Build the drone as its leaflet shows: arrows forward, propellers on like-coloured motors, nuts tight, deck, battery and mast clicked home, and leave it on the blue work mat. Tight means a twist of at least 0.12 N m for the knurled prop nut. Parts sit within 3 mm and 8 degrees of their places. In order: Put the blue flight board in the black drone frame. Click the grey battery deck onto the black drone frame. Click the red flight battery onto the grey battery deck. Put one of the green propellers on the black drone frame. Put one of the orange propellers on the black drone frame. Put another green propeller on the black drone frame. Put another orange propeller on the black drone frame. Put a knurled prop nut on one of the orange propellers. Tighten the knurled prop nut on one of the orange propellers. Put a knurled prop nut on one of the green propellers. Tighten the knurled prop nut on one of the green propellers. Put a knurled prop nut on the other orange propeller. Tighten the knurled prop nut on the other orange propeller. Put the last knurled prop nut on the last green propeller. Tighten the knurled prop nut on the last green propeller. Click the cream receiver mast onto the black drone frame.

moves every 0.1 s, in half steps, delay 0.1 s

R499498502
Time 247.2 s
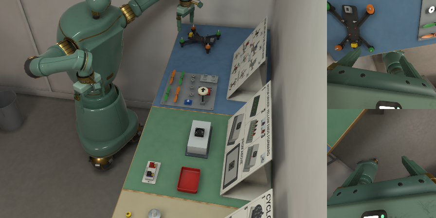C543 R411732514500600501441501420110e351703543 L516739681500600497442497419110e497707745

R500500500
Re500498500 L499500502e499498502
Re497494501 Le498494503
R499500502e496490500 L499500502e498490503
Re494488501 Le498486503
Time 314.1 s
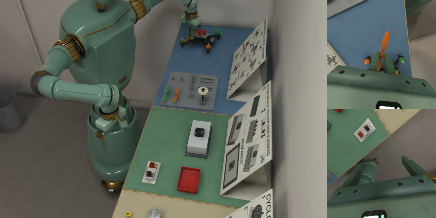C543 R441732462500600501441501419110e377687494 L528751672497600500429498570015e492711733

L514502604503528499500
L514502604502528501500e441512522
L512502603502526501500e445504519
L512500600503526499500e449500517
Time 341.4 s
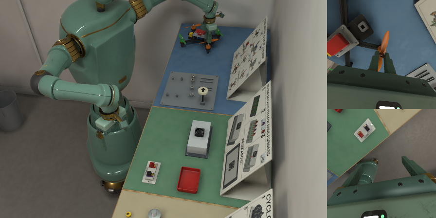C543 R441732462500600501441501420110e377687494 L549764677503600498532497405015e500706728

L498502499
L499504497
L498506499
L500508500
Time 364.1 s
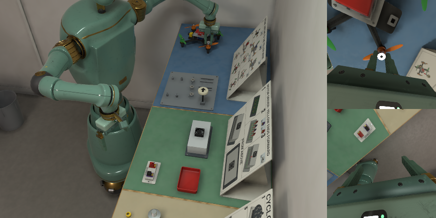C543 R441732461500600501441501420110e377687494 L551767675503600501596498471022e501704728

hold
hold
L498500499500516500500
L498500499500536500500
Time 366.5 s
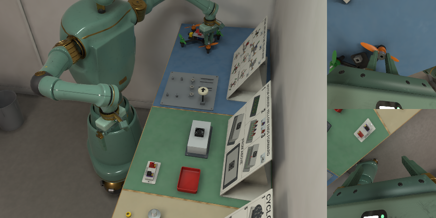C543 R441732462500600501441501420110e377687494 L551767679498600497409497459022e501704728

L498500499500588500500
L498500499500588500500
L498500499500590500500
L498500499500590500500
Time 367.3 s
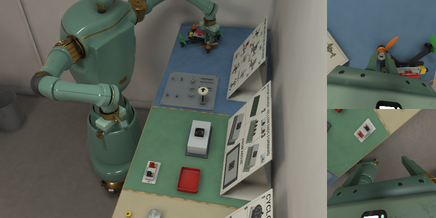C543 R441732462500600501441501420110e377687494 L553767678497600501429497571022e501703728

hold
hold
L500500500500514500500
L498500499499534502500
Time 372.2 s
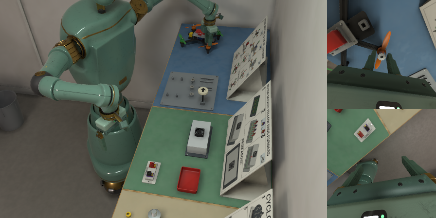C543 R441732462500600501441501420110e377687494 L549768676503600499558497418030e501701727

L500498500500398500500
L500498500498420499500
L500500500498458499500
L499500502500490500500
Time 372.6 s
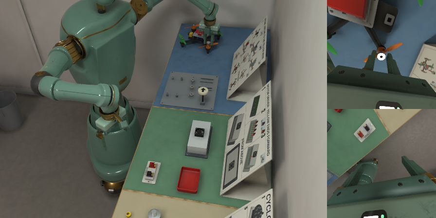C543 R441732462500600501441501420110e377687494 L551767675503600501595497470030e501701727

hold
L500498500500502500497
hold
hold
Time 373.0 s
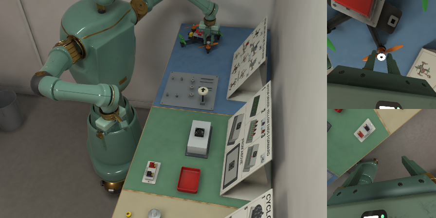C543 R441732462500600501441501420110e377687494 L551767675503600501596497471027e501701727

L498500499500500500497
hold
L499500502500500500497
hold
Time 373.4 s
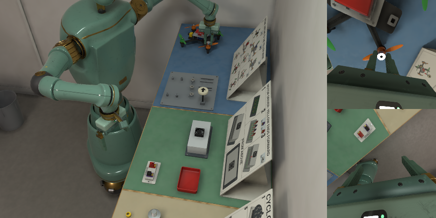C543 R441732462500600501441501420110e377687494 L551767674503600501596497471023e501701727

L499498502500500500497
hold
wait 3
L499498502500540500500
L499498502500582500500
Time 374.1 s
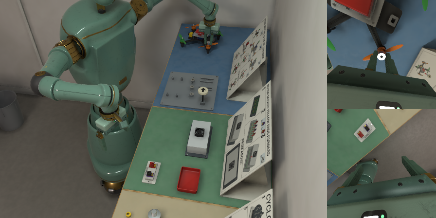C543 R441732462500600501441501420110e377687494 L551767674503600501596497471022e501701727

L499498502500596500500
L499498502500598500500
L499498502500598500500
L499498502500596500500
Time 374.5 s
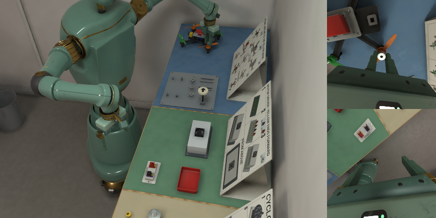C543 R441732462500600501441501420110e377687494 L549768676503600499557497418022e501701727

L499498502500598500500
L499498502500598500500
L499498502500598500500
L500498500500590500500
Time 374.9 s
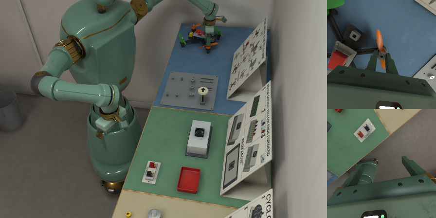C543 R441732462500600501441501420110e377687494 L549768677501600497479497402022e501701727

L500498500500556500500
L500498500500520500500
hold
hold
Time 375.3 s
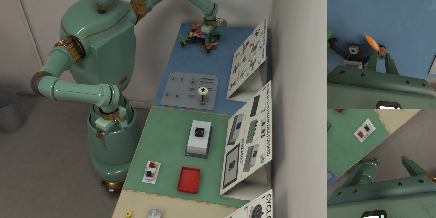C543 R441732462500600501441501419110e377687494 L550768678500600497447497415022e501701727

L498498499500540500500
L498498499500582500500
L498498499498596499500
L500498500498592499500
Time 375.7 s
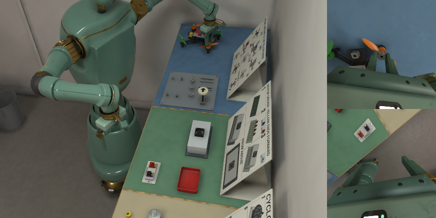C543 R441732462500600501441501419110e377687494 L550768679498600497419497441022e501701727

L499498502500558500500
hold
hold
hold
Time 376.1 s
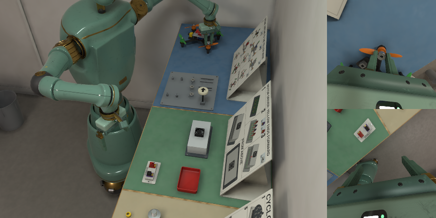C543 R441732462500600501441501420110e377687494 L551768679498600497404497472022e501701727

L500498500500516500500
L500500500500536500500
L499500502500564500500
L499498502500590500500
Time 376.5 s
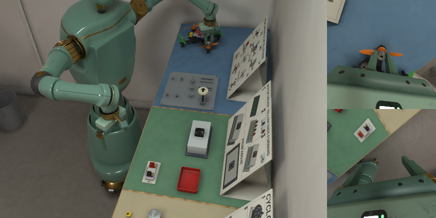C543 R440732462500600501441501420110e377687494 L552768679497600498400497491022e501701727

L499498502500602500500
L499498502500604500500
L499498502500604500500
L499498502500602500500
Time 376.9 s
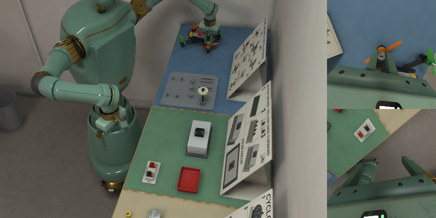C543 R441732462500600501441501420110e377687494 L553768678496600500421497561022e501701727

L499498502500606500500
L499498502498606499500
L497498501498604499500
L499498502500604500500
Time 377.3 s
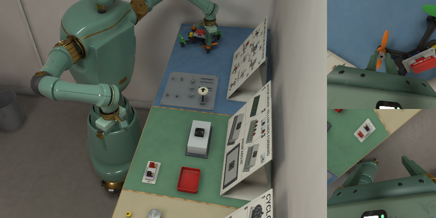C543 R441732462500600501441501420110e377687494 L554768677498600502487498599022e501701727

L499498502501604498500
L500498500500602500500
L499498502500604500500e501508503
L499498502500598500500
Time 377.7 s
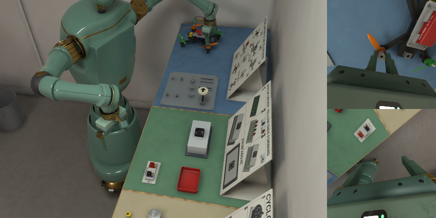C543 R441732462500600501441501420110e377688494 L553768675500600503561497579022e501702727

L499498502500562500500
L499498502500522500500
hold
hold
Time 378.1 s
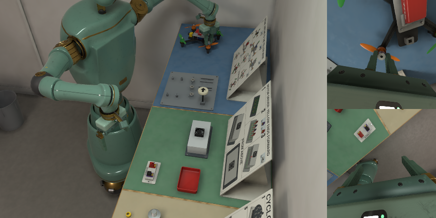C543 R441732462500600501441501419110e377688494 L553768675501600503586497552022e501702727

L500498500500500500508
hold
L497498501
L497500501
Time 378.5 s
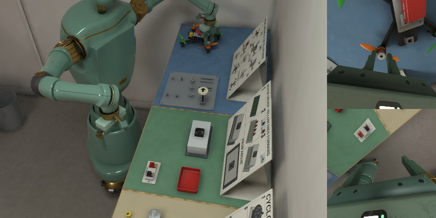C543 R441732462500600501441501420110e377688494 L553767675502600503586497551030e501702728

L500500500500492500500
L500500500500456500500
L500500500500418500500
L499498502500400500500
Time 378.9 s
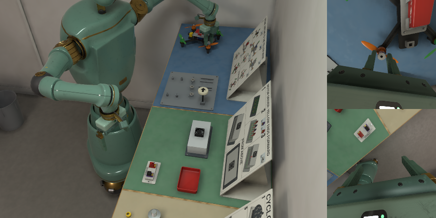C543 R441732462500600501441501419110e377688494 L553768675500600503565497576030e501702727

L499498502500396500500
L498500499500396500500
L498500499500398500500
L500498500500396500500
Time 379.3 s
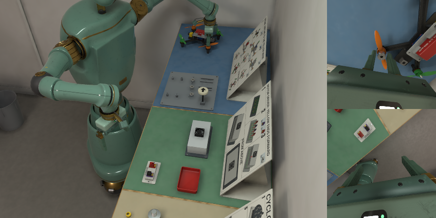C543 R441732462500600501441501420110e377688494 L554768677498600503494497600030e501701727

L500498500500396500500
L500500500500396500500
L499500502500396500500
L499500502500398500500
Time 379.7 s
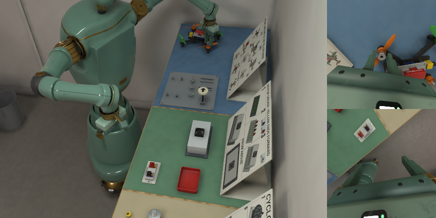C543 R441732462500600501441501420110e377688494 L554768678497600501432497574030e501701727

L497498501500396500500
L498498499500396500500
L500500500500396500500e502506501
L500500500500396500500
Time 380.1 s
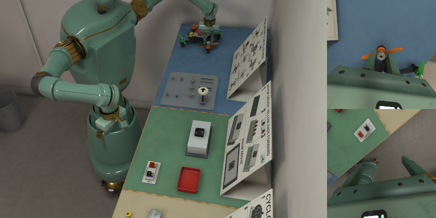C543 R441732462500600501441501420110e377688494 L552768679497600498400497505030e501700727

L500498500500398500500
L499500502500396500500
L500498500500396500500
L500498500499396502500
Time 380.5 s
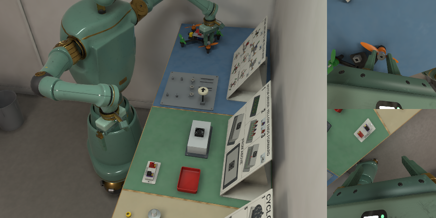C543 R441732462500600501441501420110e377688494 L550768679500600497426498433030e501701727

L498500499499398502500
L497500501500398500500
L499500502500396500500
L500498500500396500500
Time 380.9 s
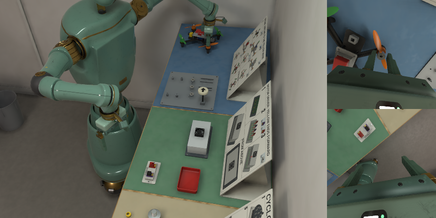C543 R441732462500600501441501420110e377688494 L549768677502600497504497400030e501700727

L500500500500398500500
L500498500500398500500e501504503
L499498502500396500500
L500498500500396500500
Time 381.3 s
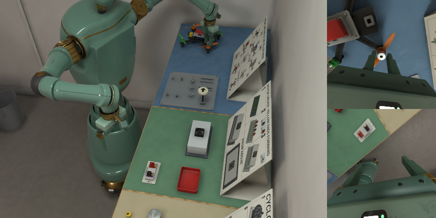C543 R441731462500600501441501420110e377687494 L550767675503600499573497431030e501701727

L497502501500404500500
L500500500500440500500
hold
hold
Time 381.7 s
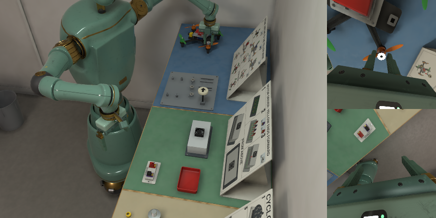C543 R441732462500600501441501420110e377687494 L551768675503600501596498471030e501701727

L497498501500500500497
hold
L500500500500500500497
L500500500
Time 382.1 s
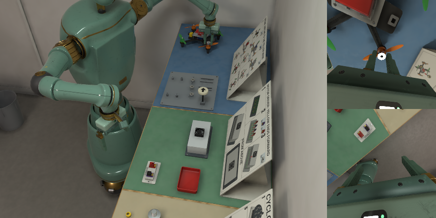C543 R441732462500600501441501420110e377687494 L551768675503600501596498471025e501701727

L500500500500500500497
hold
L499498502500500500497
hold
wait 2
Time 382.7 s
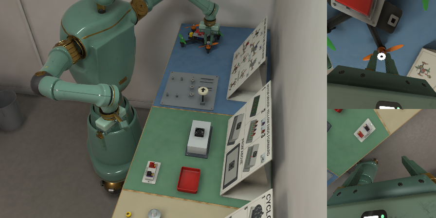C543 R441732462500600501441501420110e377687494 L551768675503600501596498471023e501701727

L500498500501542498500
L500498500500582500500
L500498500500596500500
L500498500498596499500
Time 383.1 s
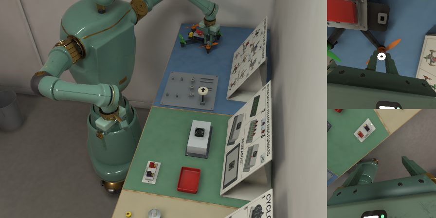C543 R441732462500600501441501420110e377687494 L550768675503600500578498437023e501701727

L500498500500598500500
L499498502500598500500
L500498500500598500500
L498498499500598500500
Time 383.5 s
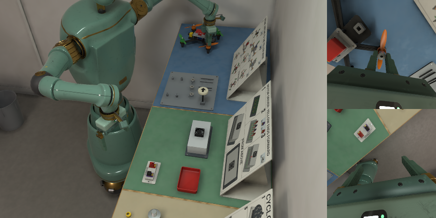C543 R441732462500600501441501420110e377687494 L549768677502600497506497400023e501701727

L498498499500598500500
L500498500500590500500
L500498500500556500500
hold
